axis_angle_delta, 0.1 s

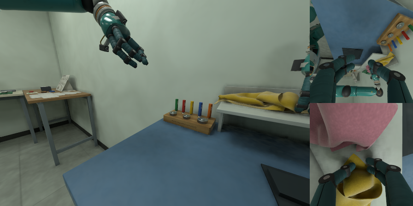R 634 -242 999, -2 1 -100, -92 40 2, 25, tips 0 -23 146, 12 18 147, -12 20 147. L 471 211 1131, 7 -64 -76, 100 0 9, 30, tips 0 24 145, 12 -23 146, -12 -23 147. Base. Head 24 14. Camera 193 38 1084, 88 40 -25, 41 -91 0

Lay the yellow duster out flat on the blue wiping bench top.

right position: 0.0 -0.1 0.0; gripper: 3.6; thumb: 0.0 -0.4 0.0; index: 0.0 0.8 0.0; middle: 0.0 0.5 0.0
left position: 0.0 0.0 0.0; thumb: 0.0 -0.1 0.0; index: 0.0 -0.1 0.0; middle: 0.0 0.0 0.0
base: 0.0 0.0 0.0
